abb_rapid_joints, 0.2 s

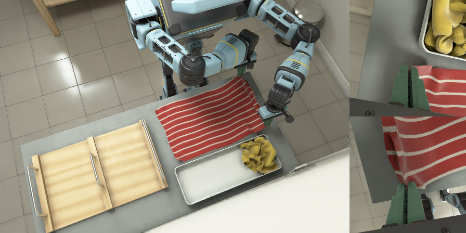R joints 129 -12 -94 100 -93 87 -67, 347 143 77, 26 0 -97, 0 -100 0, 3. L joints 121 28 -93 84 82 -82 56, 621 148 75, 26 0 -97, 0 -100 0, 3. Torso joints 411. Base. Camera 828 -433 1205, -32 16 -94, 35 93 4
T_ROB_R: MoveAbsJ [128.7,-12.2,-94.3,100.0,-93.2,86.6,-67.3], vmax, fine, tool0;
T_ROB_R: g_MoveTo 2.7;
T_ROB_L: MoveAbsJ [120.5,28.2,-92.6,83.6,81.5,-81.6,56.1], vmax, fine, tool0;
T_ROB_L: g_MoveTo 2.5;
Set_torso [410.8];
Set_base [0.0,0.0,0.0];

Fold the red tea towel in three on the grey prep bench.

T_ROB_R: MoveAbsJ [131.4,-12.2,-94.2,103.4,-95.6,88.4,-63.9], vmax, fine, tool0;
T_ROB_R: g_MoveTo 2.5;
T_ROB_L: MoveAbsJ [121.7,29.6,-92.5,88.8,77.1,-79.8,60.6], vmax, fine, tool0;
T_ROB_L: g_MoveTo 2.4;
Set_torso [409.2];
Set_base [0.0,-0.1,0.0];
